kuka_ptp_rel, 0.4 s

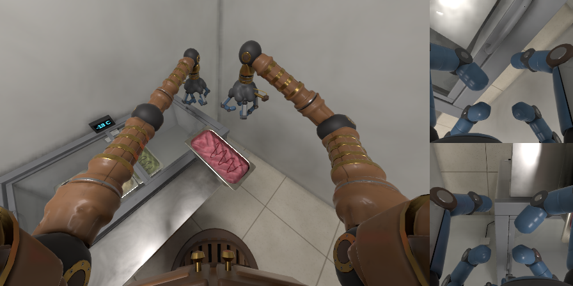R joints 33 74 -66 99 76 -116 -31, 700 -144 1058, 0 0 -100, 0 100 0, 46, tips 0 -31 177, 34 0 132, 0 34 132, -34 0 132. L joints 3 74 -44 40 43 -101 -119, 921 98 970, 3 0 -100, 80 60 2, 46, tips 0 32 177, 34 0 132, 0 -34 132, -34 0 132. Torso joints 306. Head -1 51. Camera 115 -3 1544, 63 -1 -78, -2 -100 0

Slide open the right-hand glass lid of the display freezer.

R: PTP_REL {A1 0.01, A2 -0.01, A3 0.00, A4 0.07, A5 0.00, A6 -0.02, A7 0.06}
L: PTP_REL {A1 0.34, A2 -2.86, A3 -0.36, A4 -0.78, A5 -0.96, A6 3.02, A7 -1.40}
